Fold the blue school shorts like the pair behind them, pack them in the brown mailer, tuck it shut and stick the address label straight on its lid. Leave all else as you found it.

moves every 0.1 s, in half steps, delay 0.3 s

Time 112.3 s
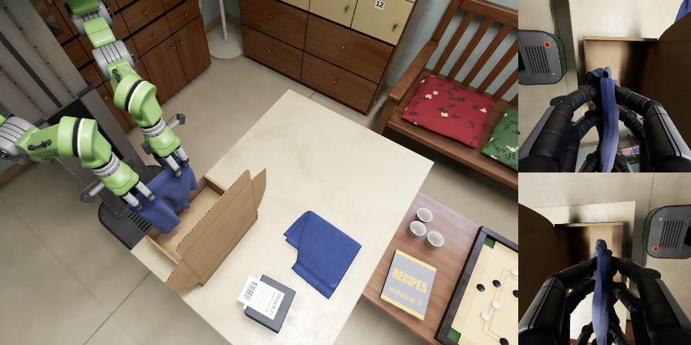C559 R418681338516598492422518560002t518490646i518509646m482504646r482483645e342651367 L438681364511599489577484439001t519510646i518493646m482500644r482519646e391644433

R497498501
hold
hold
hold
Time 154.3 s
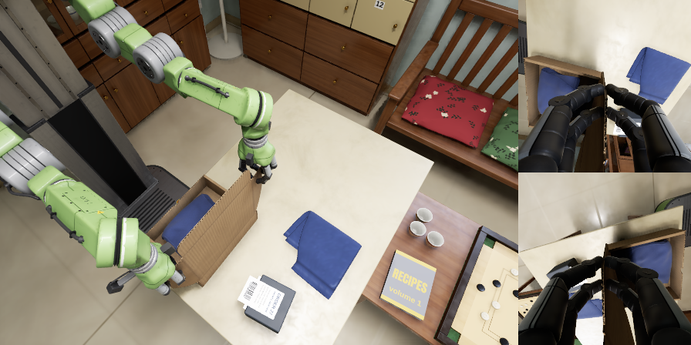C559 R444684289508600499439506579000t518493647i518506647m482507647r482493646e376631334 L497684359502600494593496463000t519507646i518493645m482492646r482506646e433624411

R490500515501526498500 L484500505498472499500
R490498515501526498500t500513494i500487494r500512495 L483500502498472499500
R490500515502528496500 L483500502498472499500
R492500516500528496500 L483500502497474501500
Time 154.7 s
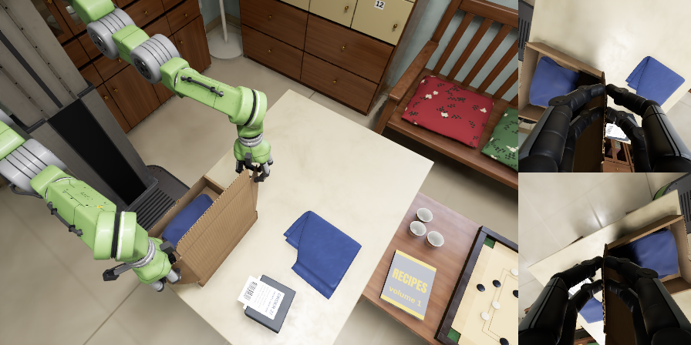C559 R443684291509600497455506589000t518493647i518506647m482507647r482493646e375635336 L495685360503600494598496482000t519507646i518493645m482492646r482506646e430626413

R492498516500526496500 L482500504496474500500
R492500516502526496500 L482500504496472500500
R492500519502528496500 L480500503496472498500
R492500519500526496500 L481500501496474498500
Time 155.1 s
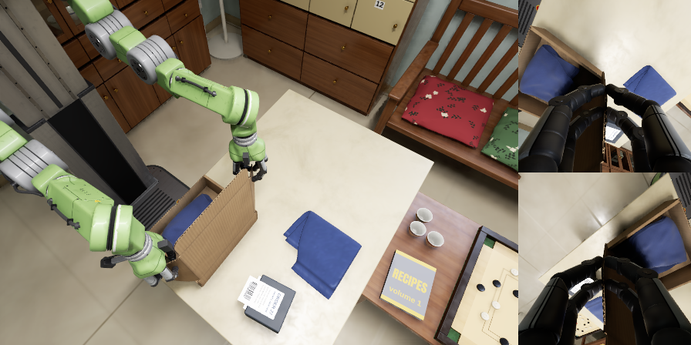C559 R441684293510599495473507596000t518493647i518506647m482507647r482493646e372639339 L492685361505600493600496501000t519507646i518493645m482492646r482506646e427628414

R493500517500526496500 L483500502496474500500
R493500517500526496500 L481500501496474500500
R492500519500526496500 L481500501494474499500
R492500519501526494500 L481500501494474499500
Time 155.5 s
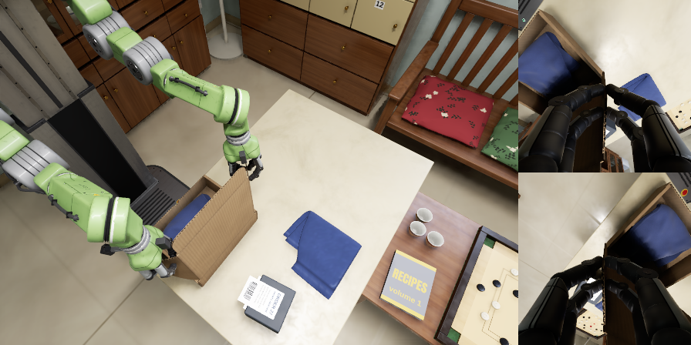C559 R440685296512599493492508599000t518493647i518506647m482507647r482493646e370642341 L489685361508599492598494520000t519507646i518493645m482492646r482506646e423630416

R493500517501526494500 L479500500494474499500
R493502517501526494500 L479502500494474499500
R495502518501526494500 L481504501494474499500
R495502518499526493500 L481504501492474498500
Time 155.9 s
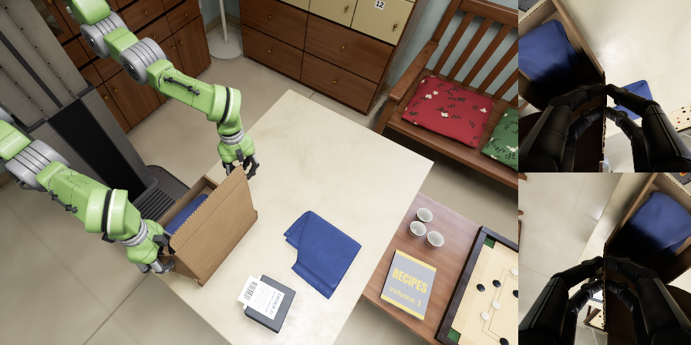C559 R438685299514599491511507599000t518493647i518506647m482507647r482493646e368646344 L486685362510599490592495538000t519507646i518493645m482492646r482506646e420632418

R493502517500526491500 L481504501492474498500
R493504517500526491500 L481504501492474498500
R493504517500524491500 L482502500492474498500
R492504519500524491500 L482502500492476498500
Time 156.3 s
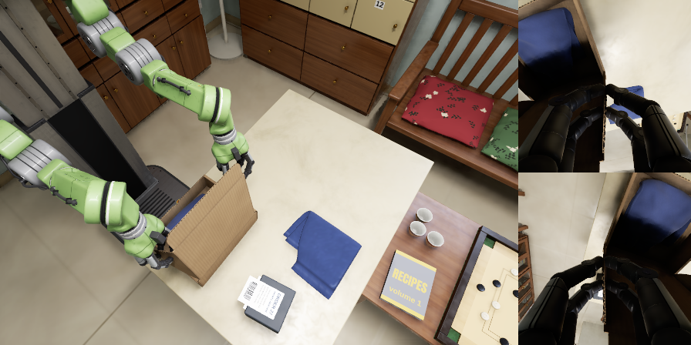C559 R438686302516598488530507595000t518493647i518506647m482507647r482493646e365649347 L482686362514598487583496555000t519507646i518493645m482492646r482506646e415635420

R492504519502526492500 L482504500492476498500t500489495i500510496
R493504517502526492500 L483504502490474497500
R496504516501524489500e494508506 L483504502489474499500e483520511
R496504516501524489500e485516515 L483502502489476499500
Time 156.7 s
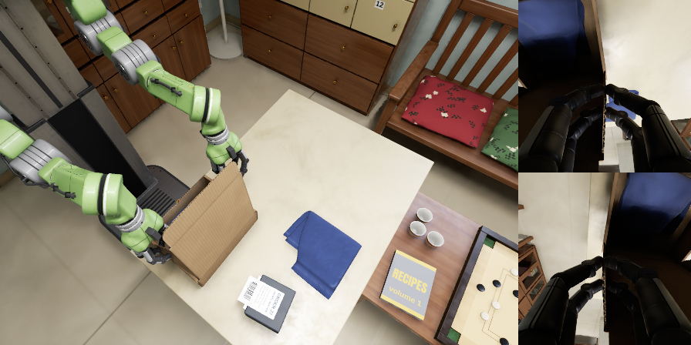C559 R436687305520597485547504588000t518493647i518506647m482507647r482493646e362653350 L479687362517597485572498569000t518507646i518493645m482492646r482506646e411637423

R494504515500522491500 L484504501492478498500
R493504512499518493500 L487504500492482498500
R495502509501512494500 L490502502494488499500
hold
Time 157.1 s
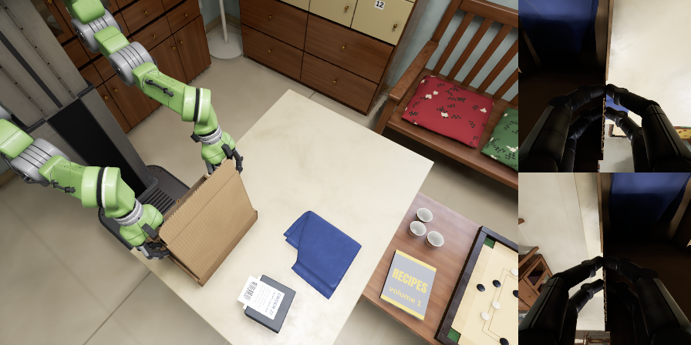C559 R436688308523596482562500579000t518493647i518506647m482507647r482493646e359656353 L476688362521596482559502581000t518507646i518493646m482492647r482506646e407641425

hold
hold
hold
R497500501
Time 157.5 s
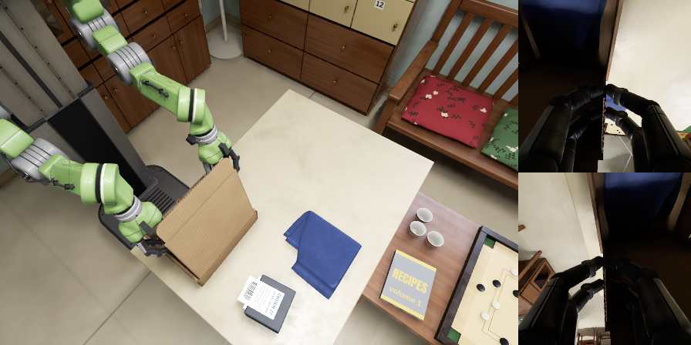C559 R435688310525595481567497574000t518493647i518506647m482507647r482493646e357658355 L474689362523595481553504585000t518507646i518493646m482492647r482506646e405642427

R497500501498502499500 L500502500
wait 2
Rt500510495i500490495m500489495r500509495
Rt500503499i500497499m500496499r500503499
Rt500499500i500501500m500501500r500499500
